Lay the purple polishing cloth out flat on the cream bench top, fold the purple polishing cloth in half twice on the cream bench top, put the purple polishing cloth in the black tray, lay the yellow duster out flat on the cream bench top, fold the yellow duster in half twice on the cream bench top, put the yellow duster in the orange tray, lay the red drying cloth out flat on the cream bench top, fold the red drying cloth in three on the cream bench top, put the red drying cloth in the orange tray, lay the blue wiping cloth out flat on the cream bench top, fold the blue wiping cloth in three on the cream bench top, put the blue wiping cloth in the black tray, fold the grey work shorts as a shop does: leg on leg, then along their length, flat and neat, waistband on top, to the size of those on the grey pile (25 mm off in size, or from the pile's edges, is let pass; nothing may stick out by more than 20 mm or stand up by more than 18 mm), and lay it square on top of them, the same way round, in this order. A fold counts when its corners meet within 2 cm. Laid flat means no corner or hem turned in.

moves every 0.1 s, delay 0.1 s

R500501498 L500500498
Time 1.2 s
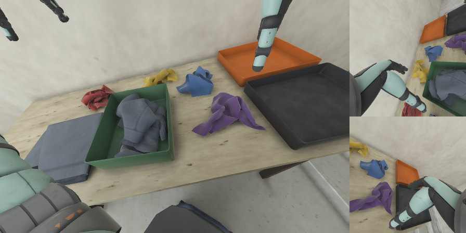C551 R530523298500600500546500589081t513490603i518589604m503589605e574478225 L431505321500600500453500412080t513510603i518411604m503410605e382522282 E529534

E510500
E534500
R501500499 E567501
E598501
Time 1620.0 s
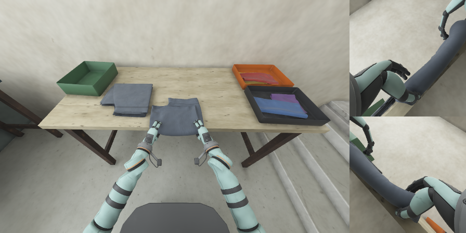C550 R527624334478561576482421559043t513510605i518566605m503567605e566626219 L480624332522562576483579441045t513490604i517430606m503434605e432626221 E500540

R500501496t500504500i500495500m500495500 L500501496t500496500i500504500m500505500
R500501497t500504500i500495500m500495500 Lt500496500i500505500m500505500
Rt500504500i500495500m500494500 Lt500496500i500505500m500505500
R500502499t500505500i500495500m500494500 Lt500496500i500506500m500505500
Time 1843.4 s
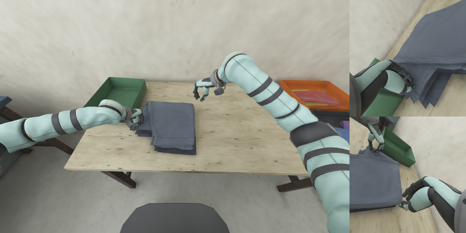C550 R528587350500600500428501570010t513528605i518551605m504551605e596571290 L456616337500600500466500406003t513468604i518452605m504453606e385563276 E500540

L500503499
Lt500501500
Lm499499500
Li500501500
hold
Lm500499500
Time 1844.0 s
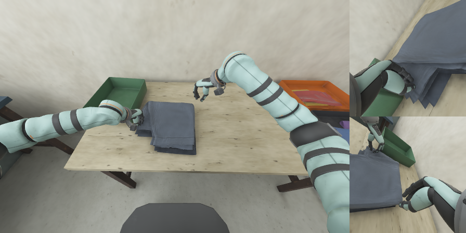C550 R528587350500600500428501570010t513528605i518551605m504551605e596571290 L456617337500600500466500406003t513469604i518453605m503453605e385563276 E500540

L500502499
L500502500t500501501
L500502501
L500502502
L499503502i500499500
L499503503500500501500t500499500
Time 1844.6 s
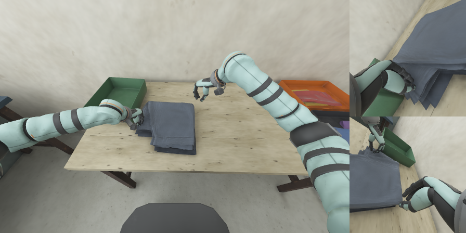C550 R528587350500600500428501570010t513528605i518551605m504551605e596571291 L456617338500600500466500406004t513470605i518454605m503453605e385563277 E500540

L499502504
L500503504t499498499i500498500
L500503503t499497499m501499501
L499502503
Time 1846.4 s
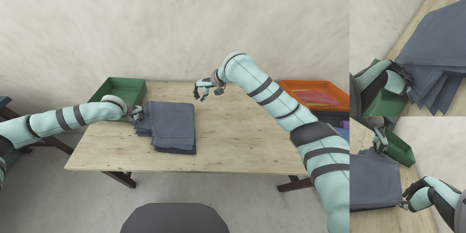C550 R528587350500600499428501570010t513528605i518551605m504551605e596571290 L456615342500600500466500406004t512468604i518452606m503451606e386561278 E500540

L501487498i500501499
L501488499
L500491500m500501499
hold
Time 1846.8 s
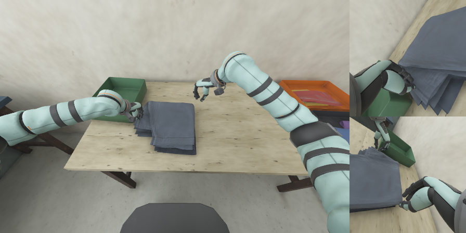C550 R528587350500600500428501570010t513528605i518551605m504551605e596571290 L456610342500600500466500406004t513469605i518452605m503452606e386559279 E500540

hold
hold
L502500503500499500500
L503500508500498500500
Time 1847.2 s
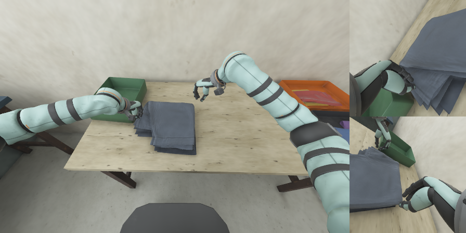C550 R528587350500600500428501570010t513528605i518551605m504551605e596571290 L456609342500600500466500406004t513469605i518452605m503453605e386558279 E500540

L505501513500496500500
L505502517501494500500
L505502518501493500500
L506501517500493500500
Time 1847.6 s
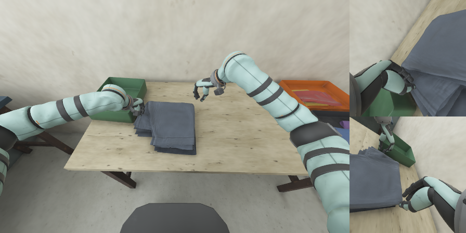C550 R528587350501600500428501570010t513528605i518551605m504551605e596571290 L458609348500600500472500404004t513469605i518452605m503453605e390560282 E500540

L505503512
L503506505501498500500
L501509501
L500509500
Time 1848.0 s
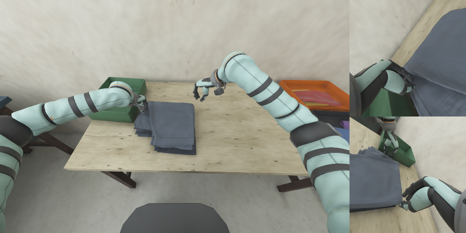C550 R528587350500600500428501570010t513528605i518551605m504551605e596571290 L459610353500600500478499402004t513469605i518452605m503453605e394561286 E500540

L500509500
L500509499
L500507499
L500505499
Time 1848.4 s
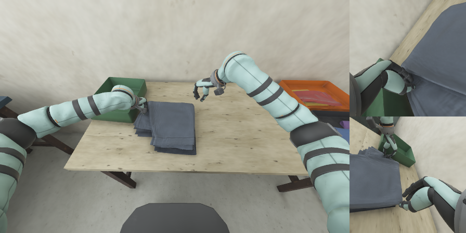C550 R528587350500600500428501570010t513528605i518551605m504551605e596571290 L459614354500600500479500402004t513469605i518452605m503453605e395564286 E500540

hold
hold
hold
L500501500
L500502500
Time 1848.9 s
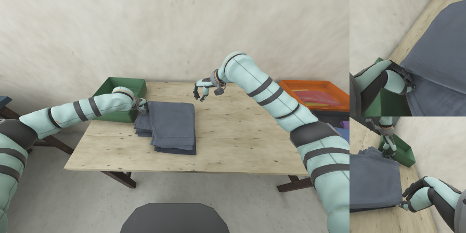C550 R528587350500600500428501570010t513528605i518551605m504551605e596571290 L459615354500600500479500402004t513469605i518452605m503453605e395564286 E500540

L500503499
hold
L500502499
L500503499
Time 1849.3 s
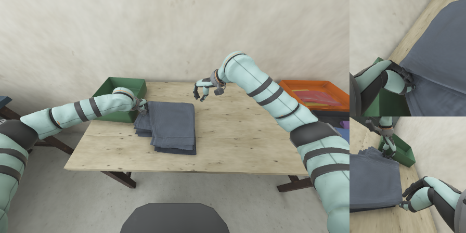C550 R528587350500600500428501570010t513528605i518551605m504551605e596571290 L459616354500600500479500402004t513469605i518452605m503453605e395565286 E500540

L500503499
L500503499
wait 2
Lm500500501
hold
Lm500499501
hold
Lt500499500i500500501m500499500
hold
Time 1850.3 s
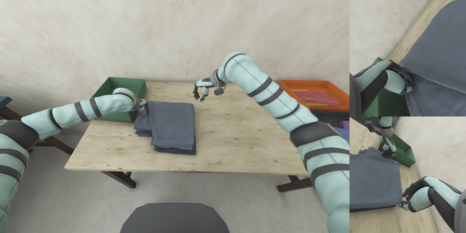C550 R528587350500600500428501570010t513528605i518551605m504551605e596571290 L459617354500600500478500402004t513469605i518453605m504453605e395565286 E500540

L500503501
L500503502
L499502502
L499502503
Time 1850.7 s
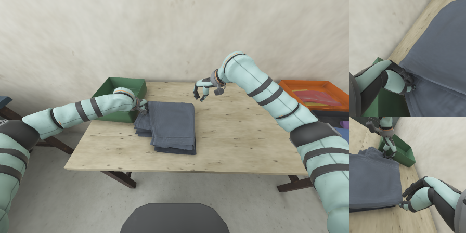C550 R528587350500600500428501570010t513528605i518551605m504551605e596571291 L459617355500600500478500402003t513469605i517454606m504453605e395565286 E500540

L499503503i501498500
L499503503
L499502503i501497500
L499502503t499498499m500498501
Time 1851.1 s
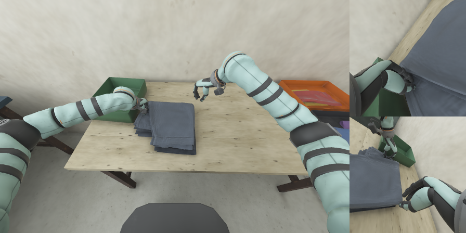C550 R528587351500600500428501570010t513528605i518551605m504551605e596571291 L459617356500600500478500402003t513470605i518454605m504453605e396565287 E500540

L499502504i500497501
L499502504
L499503503i499498501
L499502502
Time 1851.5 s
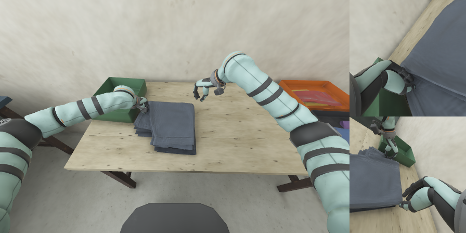C550 R528587350500600500428501570010t513528605i518551605m504551605e596571291 L459617357500600500479500402003t513469604i518453605m504453605e397565287 E500540

L499502503
hold
L499502501
hold
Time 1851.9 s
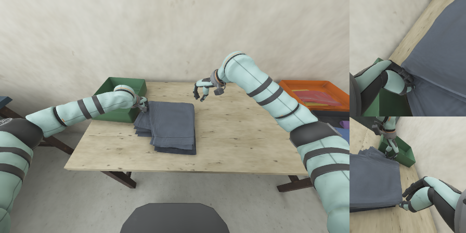C550 R528587350500600500428501570010t513528605i518551605m504551605e596571291 L459617358500600500478500402003t513469604i517453605m504453605e397565287 E500540

Lm499498501
hold
L499500500
L499495500t499499500
L500490500500499499500i501497500m500498501
L501488498i501500500m501500500
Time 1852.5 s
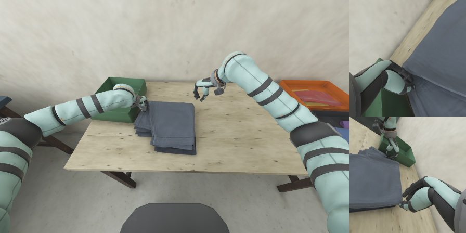C550 R528587350500600499428501570010t513528605i518551605m504551605e596571290 L459615358500600500479500402004t512468604i517451606m503451606e397565287 E500540

L501488498t501501500m501501499
L500488498i500502500
L499491499
Lm500501500
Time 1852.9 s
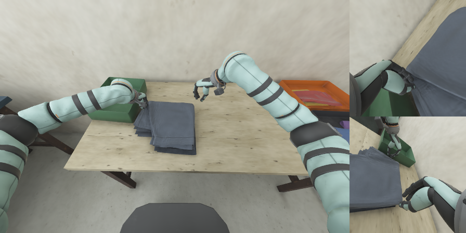C550 R528587350500600500428501570010t513528605i518551605m504551605e596571290 L459609358501600500479500402004t513469604i518452606m504452605e396562287 E500540

L500500499
hold
hold
L499497495500503500500t500502500i500498500m500498500
L498493491500506501500
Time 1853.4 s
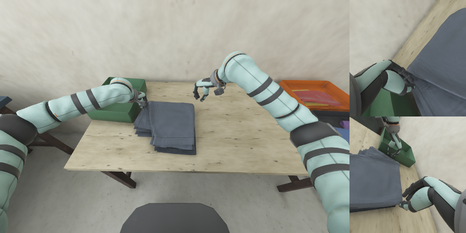C550 R528587350500600500428501570010t513528605i518551605m504551605e596571290 L459609358501600500479500402003t513469604i518453606m504453605e396561287 E500540

L496490487501509500500
L495487483500511500500
L495486481500512500500
L495485482500513500500
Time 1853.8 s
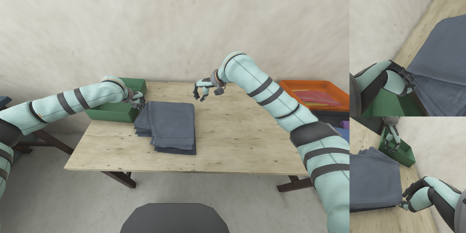C550 R528587350500600500428501570010t513528605i518551605m504551605e596571290 L457604352500600501465501406007t513471604i518451606m504451605e391558284 E500540

L495485482499513500500
L495485481499513500500
L495485481500513500500
L495485483500512500500
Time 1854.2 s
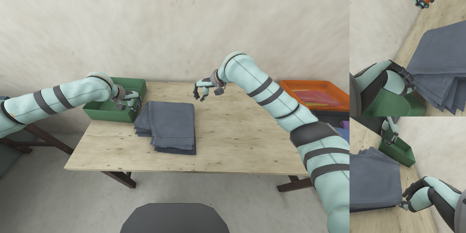C550 R528587350500600500428501570010t513528605i518551605m504551605e596571290 L455597344500600501447501415007t513471604i518451606m504451605e385554278 E500540

L496488486499510500500
L498491490499507500500
L500496494500504500500
hold
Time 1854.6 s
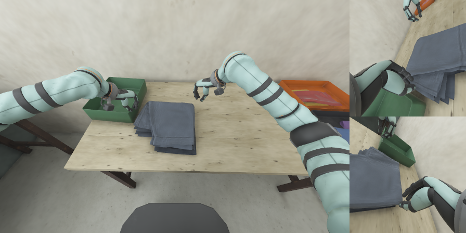C550 R528587350500600500428501570010t513528605i518551605m504551605e596571290 L454592339500600501436501423007t513471604i518451606m504451605e381550274 E500540

hold
hold
R500500501501499499500t500495499i500505500m500505500 L501499503500503501500t500506500i500494500m500494500
R501500503502496499500t500489499i500511500m500511500 L502498508501506501500t500511500i500489500m500489500
R501500505502493499500t500486500i500513500m500513500 L504497513502510501500t500515500i500485500m500485500
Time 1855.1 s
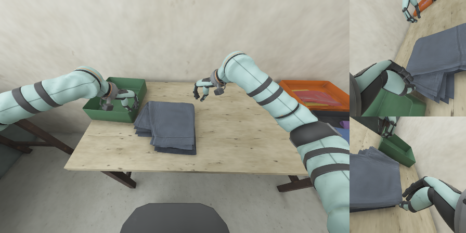C550 R528587351501600500428501569012t513527605i518552605m504552605e596571291 L454592339500600501434500425010t513472604i518449606m504449605e382550275 E500540

R500499507503492498500 L506496517503513502500
R500498508504492498500i500505500 L506495518504514503500
R500499507503491498500 L506494518504514502500
R501499507503491498500 L506494518503513502500
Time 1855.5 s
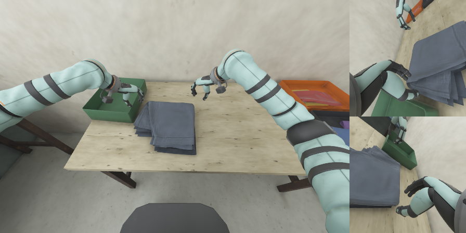C550 R528587354503600505420500561038t513514605i518565605m503565605e594571292 L456590347497600505422501438038t513486604i518435606m504435605e386552280 E500540

R501499507504491498500 L506496518503513502500
R500499507504491498500 L505496518503514502500
R500499507503491498500 L505496517504514502500
R500501508503491498500 L506498516504513502500
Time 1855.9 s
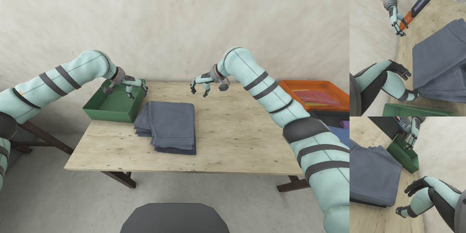C550 R528586358505599510413500549039t513513605i518565605m503565605e591570293 L458587355496599509410500456039t513487604i518435606m504435605e393553286 E500540

R500503508504490498500 L506500516504513502500
R500504508504490498500 L506502516504514501500
R500505509504490499500 L507504516504514500500
R500506509504490499500 L507506516505513501500
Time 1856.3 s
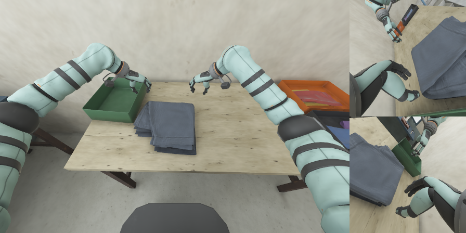C550 R528587362506599516406500535039t513513605i518565605m503565605e588570295 L461587363496599516403500477039t513487604i518435606m504435605e402555292 E500540

R500506509504490499500 L507507516505513501500
R499505509504489499500 L507507516504513500500
R499505508504490499500 L507506516504513501500
R500505506503492499500 L506505512504511501500
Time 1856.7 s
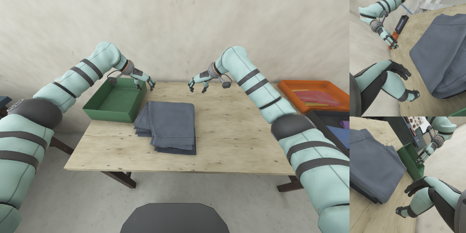C550 R528589367504597522402500519039t513513605i518565605m503565605e584570296 L464590371500598522400501497039t513487604i518435606m504435605e413557298 E500540

R500504504502494499500 L505503508503507500500
R500502502 L502502503502503501500
L501501499501501501500
R500500498501500500500
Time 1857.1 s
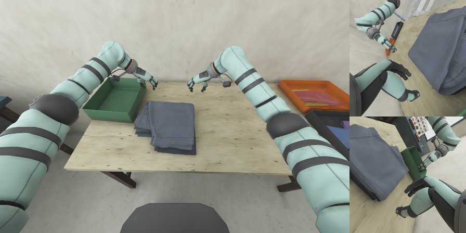C550 R528591370503597525400501510039t513513605i518565605m503565605e581570297 L466591375502597525400500510039t513487604i518435606m504435605e421556300 E500540

L500500499
R500501499
hold
B499501500
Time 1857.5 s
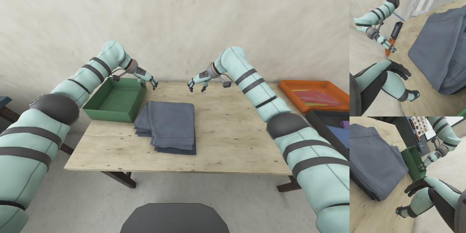C550 R528591370503596526400501510039t513513605i518565605m503565605e581570297 L466591376502597525400500510039t513487604i518435606m504435605e422556301 E500540

B492506500
B481516500
B472524500
B469526500
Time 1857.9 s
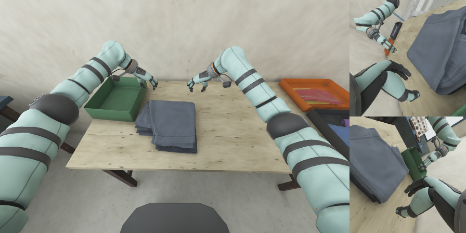C551 R527591369503597526400500510039t513513605i518565605m503565605e580570295 L465592375502597525400499510039t513487604i518435606m504435605e419556298 E500540

B473523500
B483514500
B494507500
B500513500
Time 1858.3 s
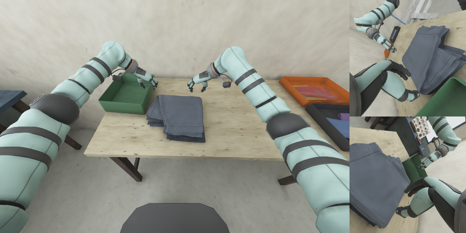C550 R528590371504596527400501510039t513513605i518565605m503565605e583570299 L466591376503596526400500510039t513487604i518435606m504435605e424556303 E500540

B501525500
B500538500
B500549501
B500556501
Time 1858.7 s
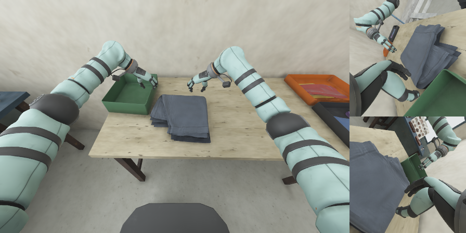C550 R527591369503596526400500510039t513513605i518565605m503565605e579570297 L465591375502597525400499510039t513487604i518435606m504435605e419556300 E500540

B500559500
B500559500
B500557500
B500550500
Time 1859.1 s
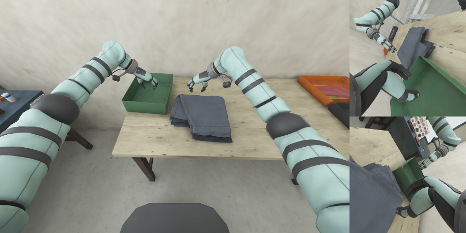C550 R528591370503596526400501510039t513513605i518565605m503565605e581570297 L466591376502597525400500510039t513487604i518435606m504435605e422556301 E500540

B500541500
B500529500
B500516500
hold
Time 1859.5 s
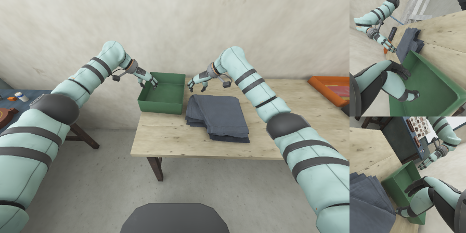C550 R528590370504596526400501510039t513513605i518565605m503565605e583570297 L466591376503597525400500510039t513487604i518435606m504435605e423556301 E500540

hold
L501500498
hold
hold
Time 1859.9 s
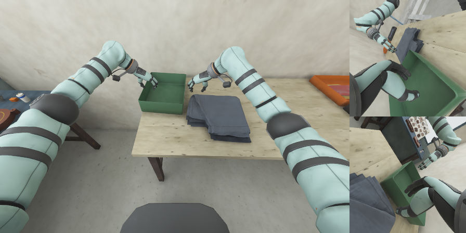C550 R528591370503596526400501510039t513513605i518565605m503565605e581570297 L466591375502597525400499510039t513487604i518435606m504435605e421556301 E500540

hold
hold
hold
hold
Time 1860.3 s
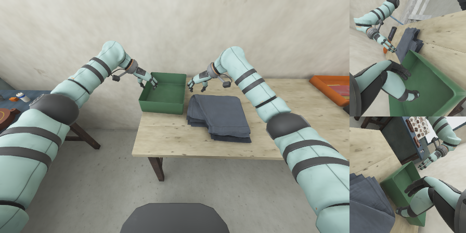C550 R528591370503596526400501510039t513513605i518565605m503565605e581570297 L466591375502597525400500510039t513487604i518435606m504435605e421556301 E500540

hold
B504502500
B514507500
B527513500
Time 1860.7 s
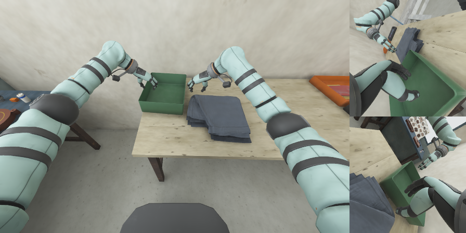C550 R528590370503596527400500510039t513513605i518565605m503565605e581570298 L466591376502597526400499510039t513487604i518435606m504435605e421556301 E500540

B538517500
B542519500
B539519500
B531515499
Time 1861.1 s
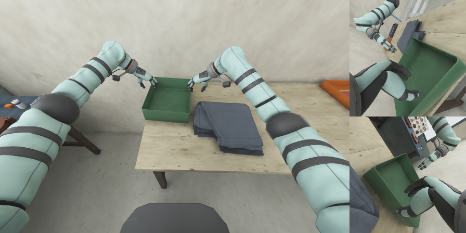C550 R528591370503597526400501510039t513513605i518565605m503565605e582570294 L466592375502597525400500510039t513487604i518435606m504435605e423556298 E500540

B518508499
hold
hold
hold
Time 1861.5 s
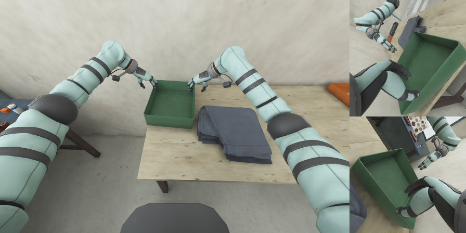C550 R528590369503596526400501510039t513513605i518565605m503565605e582570296 L466591375502597525400500510039t513487604i518435606m504435605e421556300 E500540

hold
hold
hold
hold
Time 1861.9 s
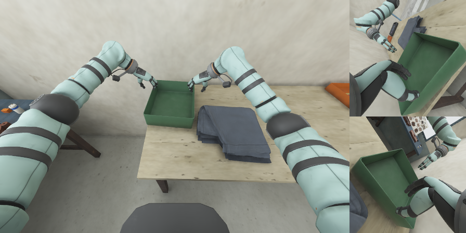C550 R528591370503597526400501510039t513513605i518565605m503565605e582570297 L466591375502597525400500510039t513487604i518435606m504435605e422556300 E500540

hold
hold
hold
R499504500 L500504500
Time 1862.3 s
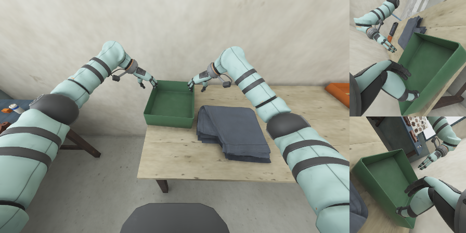C550 R528591370503596526400501510039t513513605i518565605m503565605e581570297 L466591376502597526400500510039t513487604i518435606m504435605e421556301 E500540

R499508500 L499507501
R499512501 L499510501
R499514502 L499513502
R499515502 L499515502
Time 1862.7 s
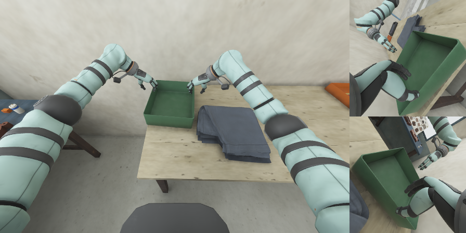C550 R527595370503596526400501510039t513513605i518565605m503565605e581572297 L465595376502597525400500510039t513487604i518435606m504435605e423557301 E500540

R499515502 L499515502
R499516502 L499515501
R499517501 L500515500
R499517500 L501516500501500500500
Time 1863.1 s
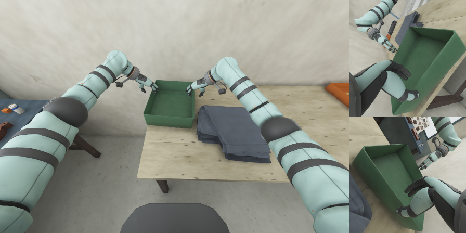C550 R527602372503596526400501510039t513513605i518565605m503565605e579574296 L465601378502597525400500510039t513487604i518435606m504435605e426559301 E500540

R500516499500500500500 L500516499
R500516499 L500516498
R500515499 L501516499
R500513499 L500513499
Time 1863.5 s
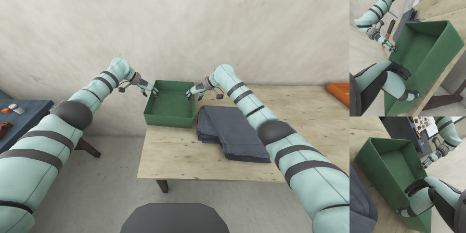C550 R527609372503597526400501510039t513513605i518565605m504565605e578577296 L465608378503597526400500510039t513487604i518435606m504435605e428562301 E500540

R501510499 L500509498
R500505499 L500505498
hold
hold
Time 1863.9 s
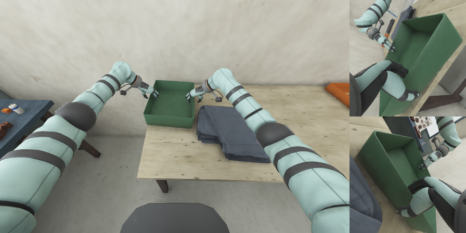C550 R527612372503597526400501510039t513513605i518565605m503565605e577579295 L465612378503597526400500510039t513487604i518435606m504435605e430564301 E500540

R500500499
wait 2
Rt500506500i500495500m500496500 Lt500495500i500506500m500505500
hold
Rt500506500i500495500m500496500 Lt500495500i500506500m500505500
Rt500505500i500495500m500496500 Lt500496500i500506500m500505500
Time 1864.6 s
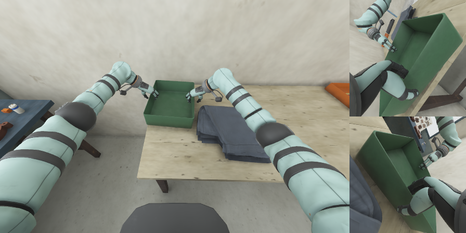C550 R527612372503597526400501510031t513518605i518561605m504562605e577579295 L465612378502597526400500510031t513483604i518440606m504439605e430564301 E500540

Rt500505500i500495500m500496500 Lt500496500i500506500m500505500
Rt500505500i500495500m500496500 Li500506500m500505500
Rt500505500i500495500m500496500 Lt500496500i500507500m500505500
Rt500505500i500495500m500496500 Lt500496500i500507500m500505500
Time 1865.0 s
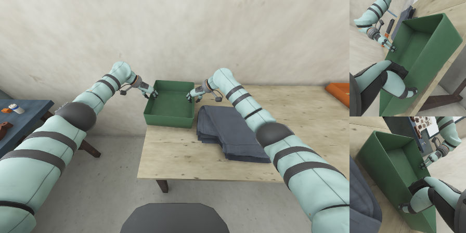C550 R527612372503597526400501510020t513523605i518555605m504557605e577579295 L465612378502597526400500510020t513479604i518447606m504445605e430564301 E500540

Rt500505500i500495500m500496500 Lt500496500i499507499m500505500
Rt500505500i500495500m500496500 Lt500496500i499507499m500505500
Rt500505500i500495500m500496500 Lt500496500i500506500m500505500
Rt500505500i500494500m500496500 Lt500496500m500505500
